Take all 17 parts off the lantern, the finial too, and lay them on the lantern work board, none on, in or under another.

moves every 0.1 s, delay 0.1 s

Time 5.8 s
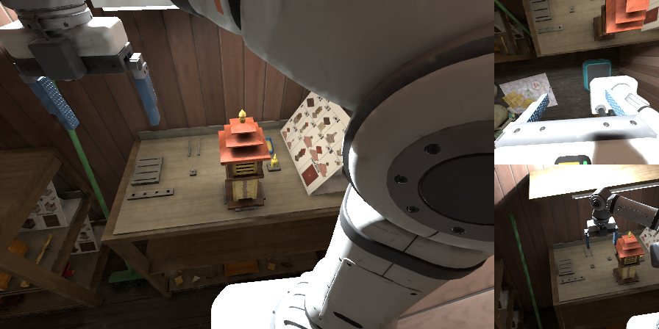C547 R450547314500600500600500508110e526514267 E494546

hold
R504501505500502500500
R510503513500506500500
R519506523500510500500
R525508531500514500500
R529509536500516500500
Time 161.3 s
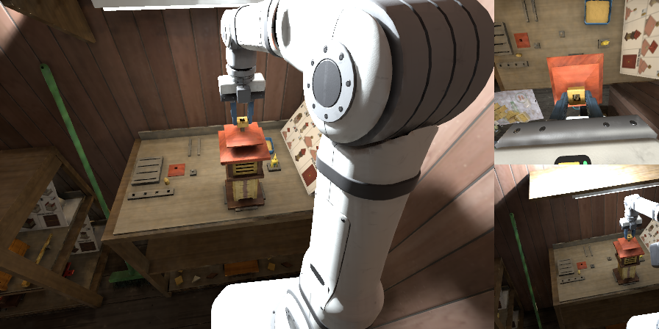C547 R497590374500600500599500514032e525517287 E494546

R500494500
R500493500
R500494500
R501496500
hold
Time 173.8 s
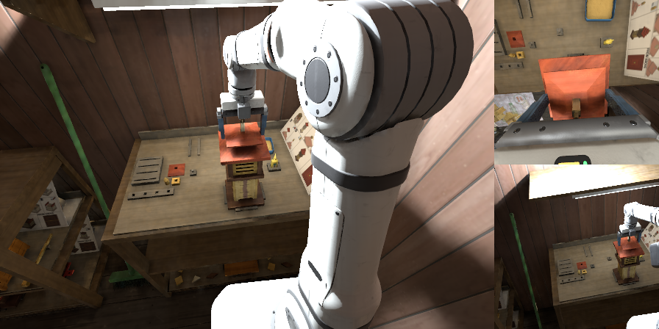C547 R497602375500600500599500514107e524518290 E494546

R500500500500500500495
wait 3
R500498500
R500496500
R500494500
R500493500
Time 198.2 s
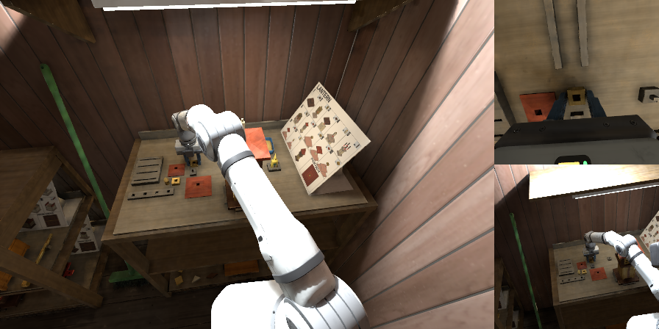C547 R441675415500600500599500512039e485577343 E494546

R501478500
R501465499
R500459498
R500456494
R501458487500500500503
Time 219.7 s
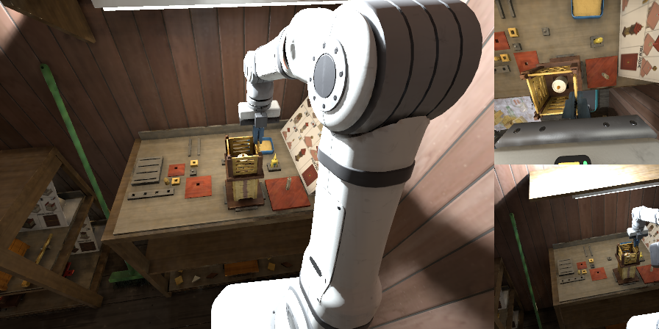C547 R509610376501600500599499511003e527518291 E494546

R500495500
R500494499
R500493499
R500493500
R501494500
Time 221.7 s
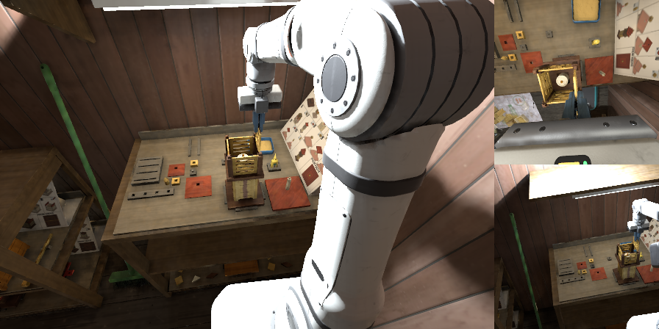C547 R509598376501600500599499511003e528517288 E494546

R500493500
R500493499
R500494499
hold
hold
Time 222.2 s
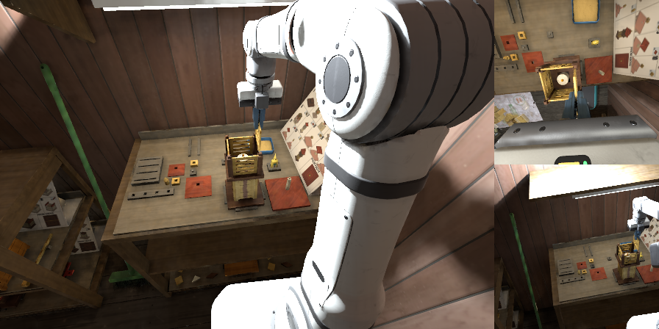C547 R509595376501600500599499511003e528517287 E494546

hold
R499492500
R495485499500498500500
R483486497500493500500
R472494494500487500500
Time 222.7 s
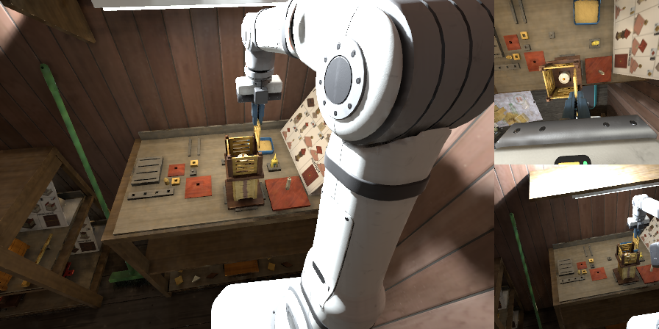C547 R507591376501600500599499513003e528517287 E494546

R465498494500485500500
R464498493500484500500
R464497493500484500500
R464498493500484501500
R464498493500485501500
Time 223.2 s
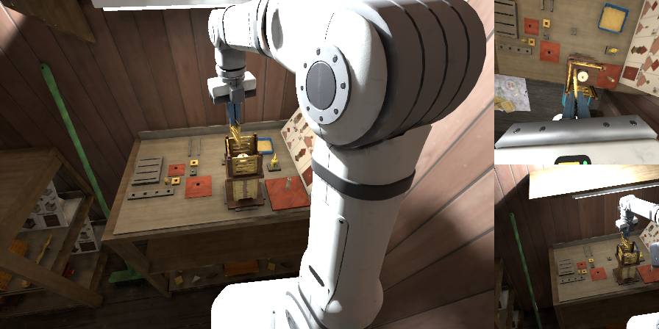C547 R490590373501600500592499539003e524517287 E494546

R465499493499485500500
R464500492500484500500
R464502493500484500500
R464506492502485500500
R464510493505486499500
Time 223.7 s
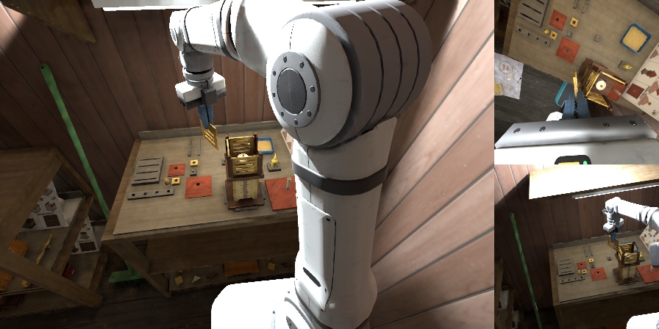C547 R471590369501600500578499563003e518519290 E494546

R464514493507487498500
R464517493507487497500
R462520493507486497500
R461520493507486498500
R462519493507487498500
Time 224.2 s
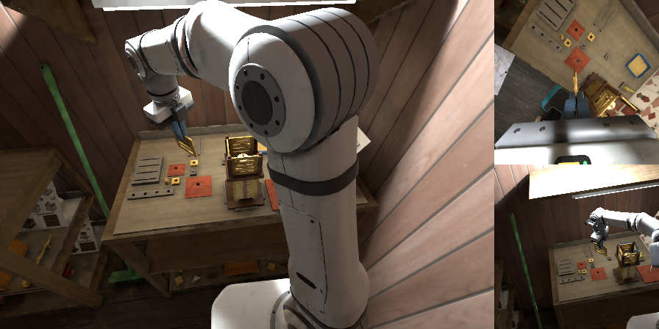C547 R452598366504599513560487579003e510520290 E494546

R463519494507487498500
R463519494507486498500
R463519493507486498500
R464518492507486498500
R464518492507487498500
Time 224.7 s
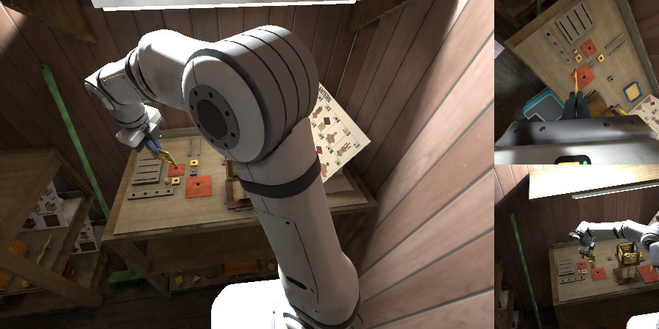C547 R433608363504597526539475589003e500524291 E494546

R463518493507487497500
R463518494507486497500
R463519494507486498500
R464520493508486498500
R464520493508486498500
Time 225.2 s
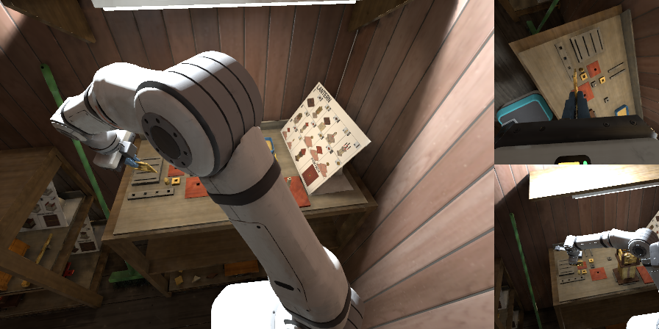C547 R414618360501592538515462591003e488529292 E494546

R464519493507486498500
R467520494507487498500
R471521493508487498500
R476523493510491499500
R483525495512495500500
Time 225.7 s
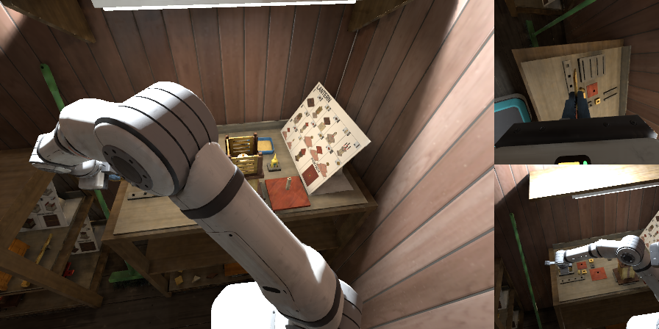C547 R397628356495586550492450586003e477536291 E494546

R490528496514498502500
R496529496515499502500
R499530496516500502500
R499531496516500502500
R499533497515500503500
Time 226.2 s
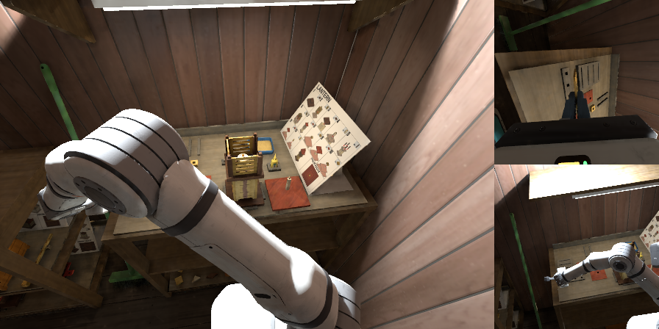C547 R393643354492571570492429570003e467543288 E494546

R499533497514500503500
R501534497509500501500
R501533498504500500500
R501527499
R501519500
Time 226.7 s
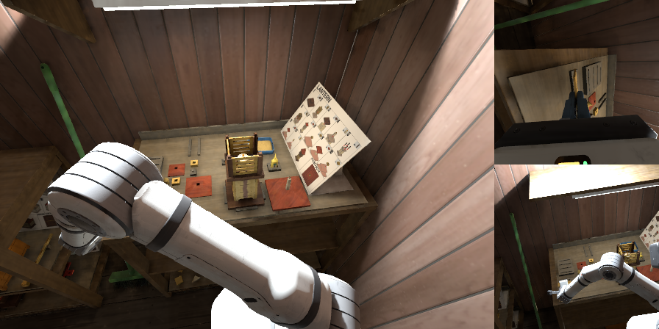C547 R394660353491558581493419558003e457554287 E494546

R500510499
hold
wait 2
R500500500
R500501501
R499502501
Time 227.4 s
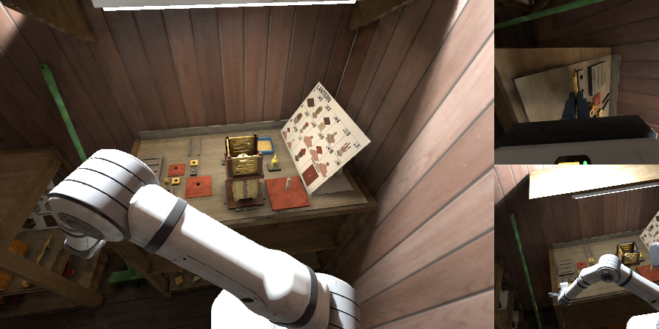C547 R393664353490559581493419558003e454557288 E494546

R499503500
R500503500
R500502500
R500502500
R500502500
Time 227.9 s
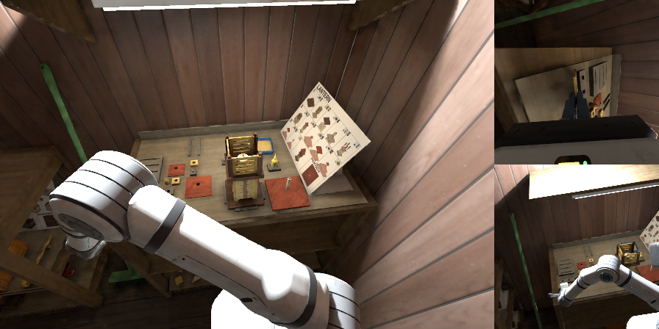C547 R393666353490559581493419558003e454558288 E494546

R500502500
R500502500
R500503500
R500503500
R500503500
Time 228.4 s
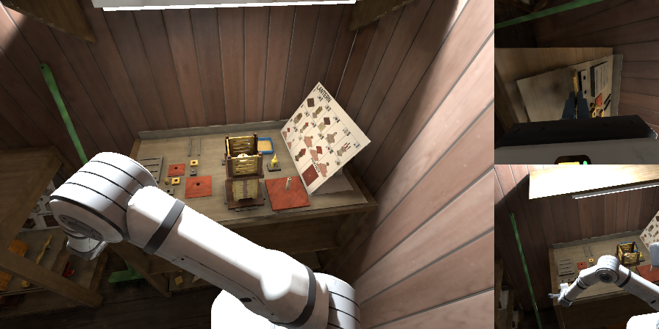C547 R393667353490559581493419558003e453559288 E494546

R500502499
R500503499
R500499500
hold
hold
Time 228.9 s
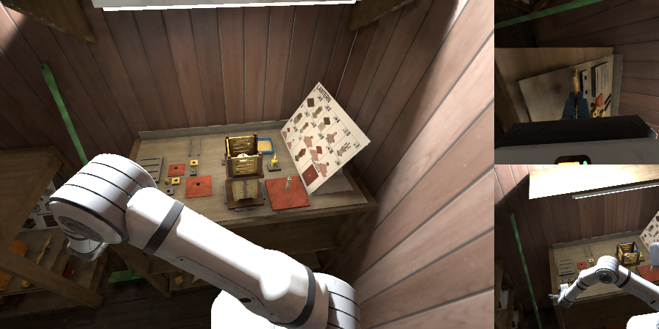C547 R393667353490558581493419558003e453560288 E494546

hold
R500500500
hold
R501500500500500500510
hold
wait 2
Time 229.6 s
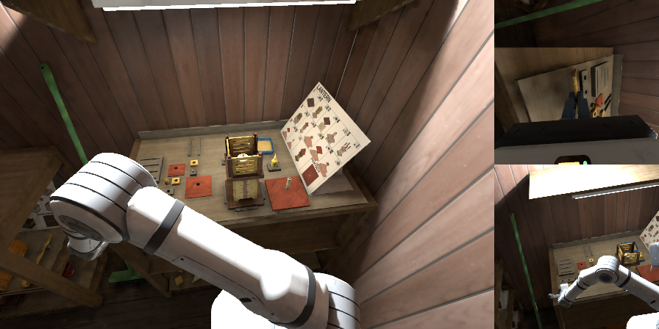C547 R393667353490558581493419558008e453559289 E494546

R500500500500500500510
hold
hold
hold
R500500500500500500511
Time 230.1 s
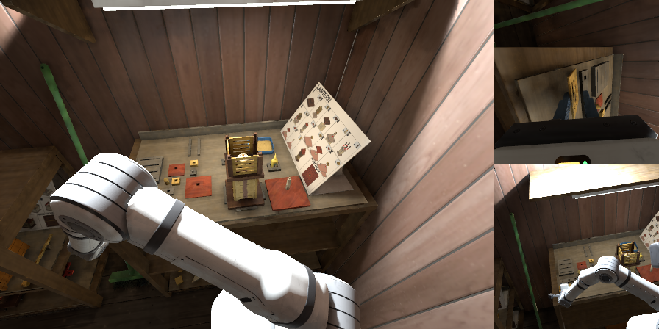C547 R393667353490558581493419558023e453559289 E494546

hold
hold
hold
R500499500500500500510
hold
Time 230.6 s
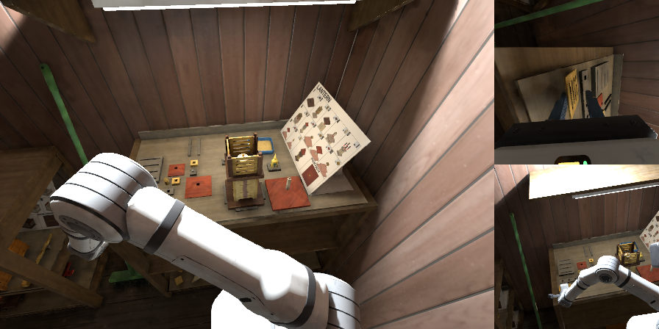C547 R393667353490558581493419558034e453559289 E494546

hold
hold
R500500500500500500510
hold
hold
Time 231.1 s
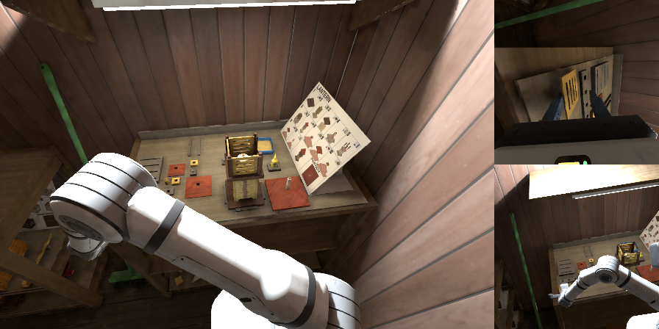C547 R393667353490558581493419558053e453559289 E494546

hold
R500500500500500500511
hold
hold
hold
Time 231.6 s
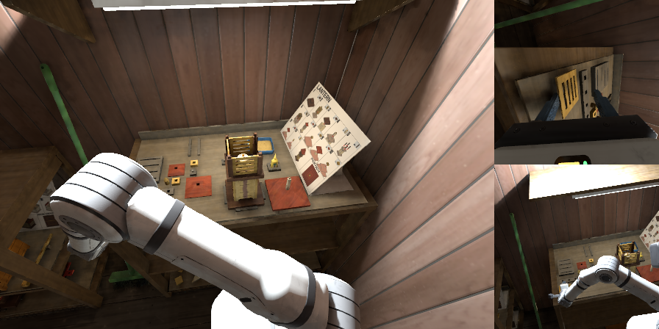C547 R393667353490558581493419558065e453559289 E494546

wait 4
R501499497
R501499494
R501499492
R501500493
R501499494
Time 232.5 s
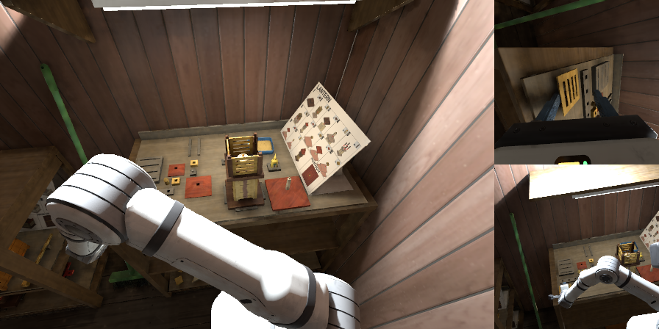C547 R394667351490558581493419558065e453559288 E494546

R501497494
R500496494
R500495495
R500494496
R500493496
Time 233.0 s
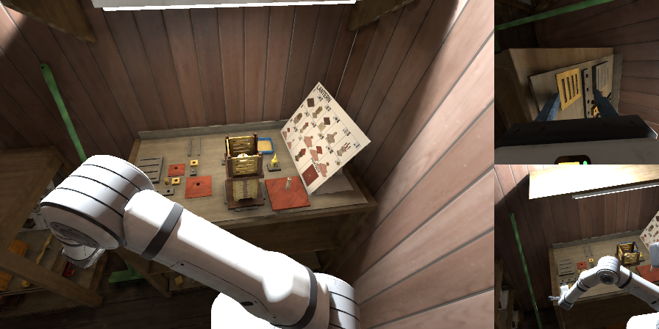C547 R394665348490558581493419558065e454558286 E494546

R501493496
R501494495
R501494495
R500495495
R500496497
